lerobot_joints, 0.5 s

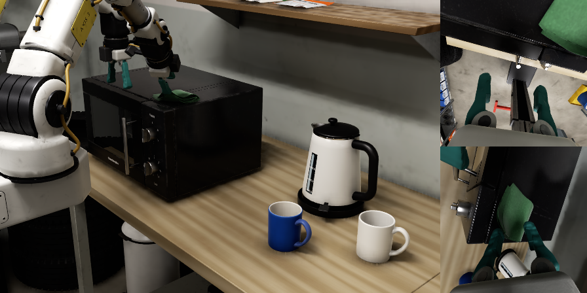R joints -28 37 6 88 1 17 -98, 551 147 1190, 49 38 -78, 61 49 62, 34. L joints 12 23 1 103 -1 55 -10, 468 255 1184, 0 0 -100, 0 -100 0, 72. Torso joints 847. Camera -245 -1018 1552, 60 71 -36, 77 -64 0
{"right_j1.pos": -27.6, "right_j2.pos": 36.9, "right_j3.pos": 6.4, "right_j4.pos": 87.9, "right_j5.pos": 1.2, "right_j6.pos": 17.1, "right_j7.pos": -98.3, "right_grip.pos": 47, "left_j1.pos": 11.7, "left_j2.pos": 22.8, "left_j3.pos": 1.3, "left_j4.pos": 102.6, "left_j5.pos": -0.6, "left_j6.pos": 54.6, "left_j7.pos": -10.1, "left_grip.pos": 100, "t1.pos": 847.0}

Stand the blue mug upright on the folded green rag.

{"right_j1.pos": -26.4, "right_j2.pos": 29.2, "right_j3.pos": 7.5, "right_j4.pos": 88.8, "right_j5.pos": 1.0, "right_j6.pos": 24.1, "right_j7.pos": -97.8, "right_grip.pos": 47, "left_j1.pos": 11.7, "left_j2.pos": 23.0, "left_j3.pos": 1.3, "left_j4.pos": 102.5, "left_j5.pos": -0.6, "left_j6.pos": 54.6, "left_j7.pos": -10.1, "left_grip.pos": 100, "t1.pos": 846.9}
